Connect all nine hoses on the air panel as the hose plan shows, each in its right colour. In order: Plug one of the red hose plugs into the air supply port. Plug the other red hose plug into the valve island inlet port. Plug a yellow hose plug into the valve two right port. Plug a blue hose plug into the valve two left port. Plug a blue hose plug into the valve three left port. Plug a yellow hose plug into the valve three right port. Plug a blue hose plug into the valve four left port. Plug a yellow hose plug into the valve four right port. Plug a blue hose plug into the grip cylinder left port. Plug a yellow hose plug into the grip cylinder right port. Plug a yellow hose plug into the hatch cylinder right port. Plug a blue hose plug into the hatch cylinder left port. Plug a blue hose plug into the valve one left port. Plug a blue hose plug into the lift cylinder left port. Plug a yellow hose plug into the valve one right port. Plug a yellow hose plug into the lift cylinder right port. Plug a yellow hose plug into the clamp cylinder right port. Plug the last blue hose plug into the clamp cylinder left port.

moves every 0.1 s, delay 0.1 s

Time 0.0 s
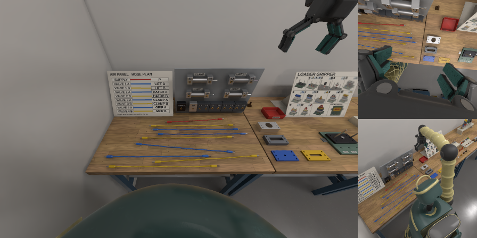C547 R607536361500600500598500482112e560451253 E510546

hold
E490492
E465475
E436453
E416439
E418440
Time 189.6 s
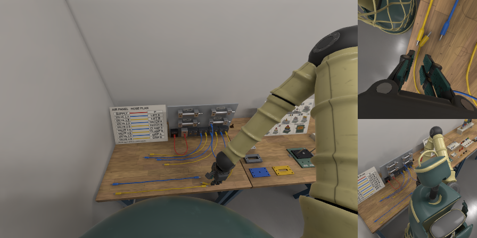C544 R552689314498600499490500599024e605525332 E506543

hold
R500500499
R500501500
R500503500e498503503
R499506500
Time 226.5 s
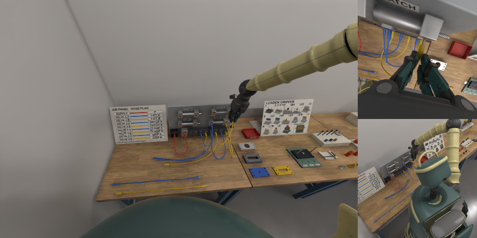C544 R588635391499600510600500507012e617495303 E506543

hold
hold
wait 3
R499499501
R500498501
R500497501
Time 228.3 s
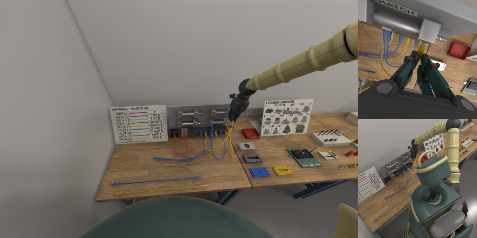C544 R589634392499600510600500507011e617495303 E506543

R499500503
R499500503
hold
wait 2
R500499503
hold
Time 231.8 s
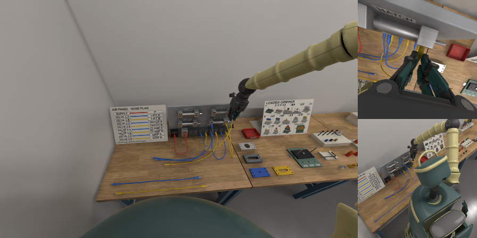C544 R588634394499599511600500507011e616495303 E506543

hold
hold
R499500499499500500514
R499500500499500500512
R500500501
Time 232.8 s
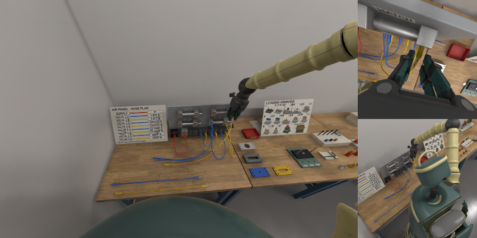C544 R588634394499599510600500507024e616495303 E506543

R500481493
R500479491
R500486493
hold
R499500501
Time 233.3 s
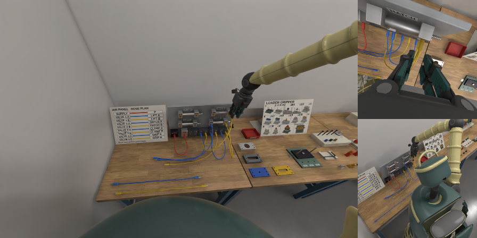C544 R589625390499599511600500507024e618490297 E506543

hold
hold
hold
R499499499
R499499499
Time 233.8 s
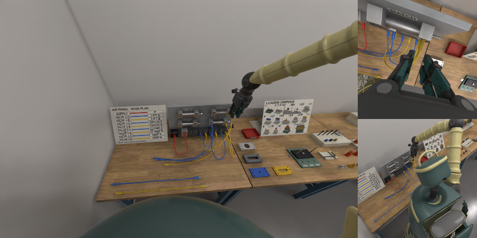C544 R588625391499599510600500507024e618490297 E506543

hold
hold
R490499495500498500500
R480499490499495499500e495496499
R471498485499493499500
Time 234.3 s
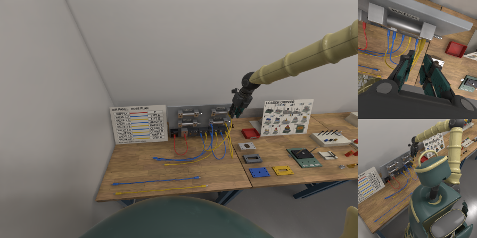C544 R587625389499599510600501508024e617490297 E506543

R465498482498491500500
R460499481498490500500
R457500481498489500500
R457500482498489500500e485495505
R456500484498488500500
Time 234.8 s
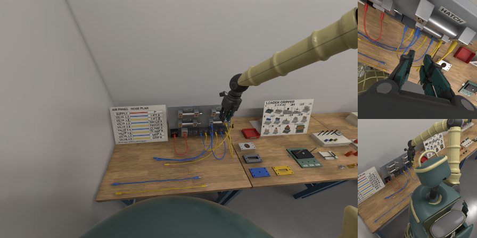C544 R568624380498600507597500525024e609485297 E506543

R458503487499487500500
R458507488499487500500e484502513
R457511489500487501500
R457514489500486501500
R456517490500486500500
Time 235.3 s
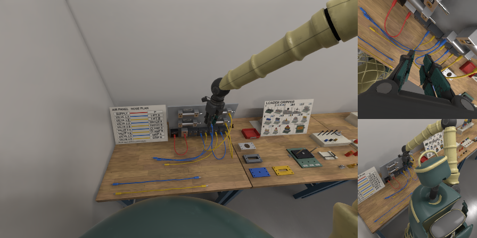C544 R544627373497600505588500547024e599485303 E506543

R456518491500486500500e475509522
R455521491500486501500
R456523492500486501500
R458524492500487501500
R458524493500487501500e470516522
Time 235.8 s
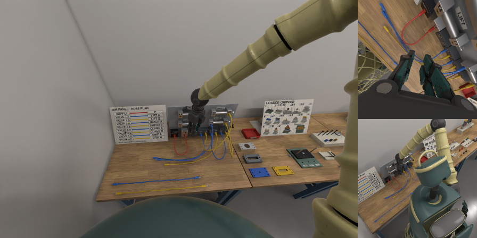C544 R520638368496600504572500569024e583490316 E506543

R457524493500486501500
R459524493500486500500e468518521
R460524493500487500500
R460523493500489501500
R460523493501489501500e468519515
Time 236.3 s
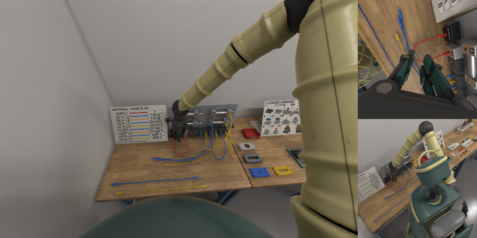C544 R497651364496600502553500585024e565499328 E506543

R461524493501490501500
R462525493500490500500
R462526494500490500500
R462528495500490501500
R462529495500490501500e468528513
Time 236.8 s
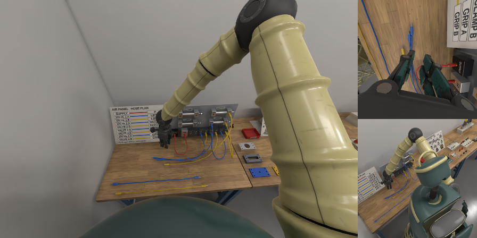C544 R476665361495600502535500594024e546510336 E506543

R462529495501490500500
R463528496501490500500e469529509
R466526496500491501500
R473524498500492501500
R481518499501494501500e489523508
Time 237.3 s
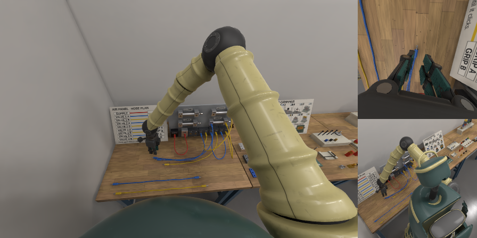C544 R456680359495600500517501599024e530527342 E506543

R486512498501496500500e500521509
R493506499
R498502500
hold
hold
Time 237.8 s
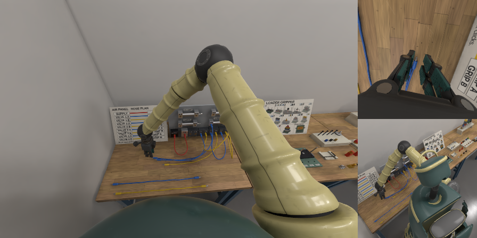C544 R449687358494600500510500599024e527536345 E506543

hold
hold
R501501500
R501501501
hold
hold
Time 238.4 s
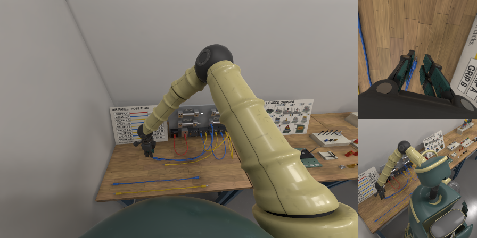C544 R450687359494600501510500599024e527536345 E506543

hold
R501503500
R501507500
R501511500e501510503
R501513501e507516507
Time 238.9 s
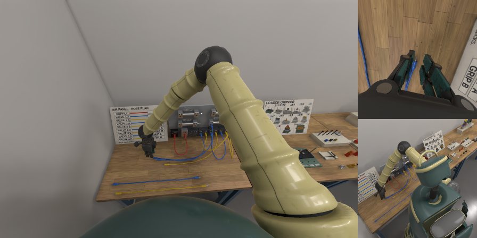C544 R450689359494600501510500599024e527537346 E506543

R501514501e511520509
R501514500
R500511499
R499506500
R500503500
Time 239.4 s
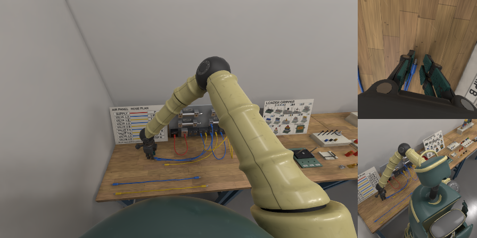C544 R450696359494600500511500599024e529545348 E506543

hold
hold
hold
hold
hold
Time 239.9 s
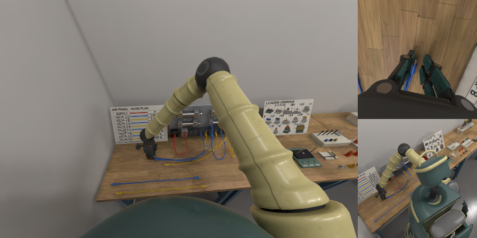C544 R451696359494600501511500599024e529545349 E506543

R499500499
hold
hold
R500499500
hold
hold
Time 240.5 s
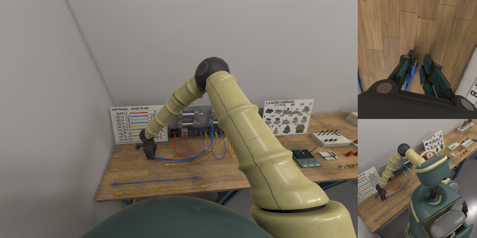C544 R450696359494600501511500599024e529545348 E506543

R500501500
R500503500
R500505500
R500505500
R500505500e504507503
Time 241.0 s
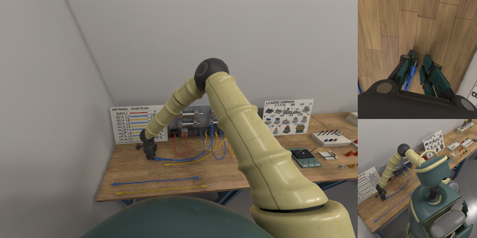C544 R450697359494600501511500599024e528546349 E506543

R500504500e508510504
R500503500e509510504
R500503500e509509504
hold
R500501499
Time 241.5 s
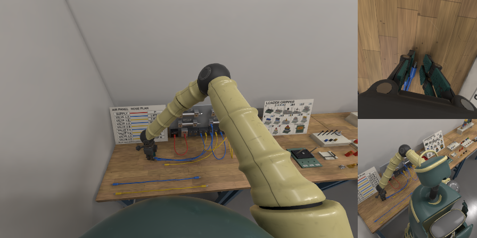C544 R450700359494600501510500599024e532551350 E506543

hold
hold
hold
R500500500500500500491
hold
hold
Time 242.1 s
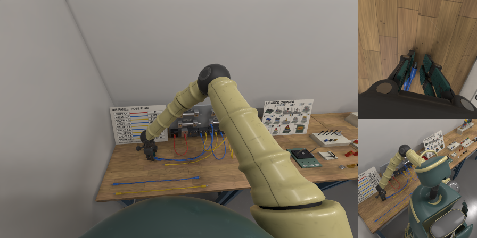C544 R450700359494600501511500599019e532551351 E506543

hold
R500500500500500500494
hold
hold
hold
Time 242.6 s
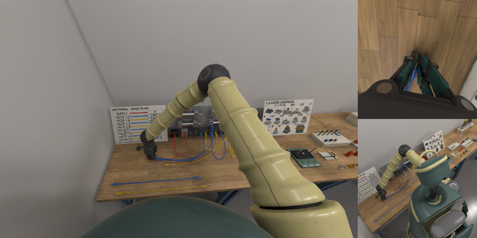C544 R450700359494600501511500599012e532551351 E506543

R500500500500500500497
R500500500500500500497
R500500500500500500505
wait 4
R500499502
R499498505
R499497509500501500500
R499497512500503500500e507504502
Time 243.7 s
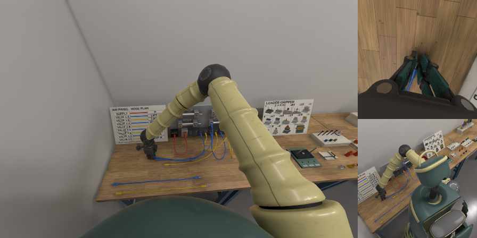C544 R450700360494600500511500599012e532552351 E506543

R499498513500506500500
R499501513500508501500
R499502513500508501500
R499502511500506500500
R499502508
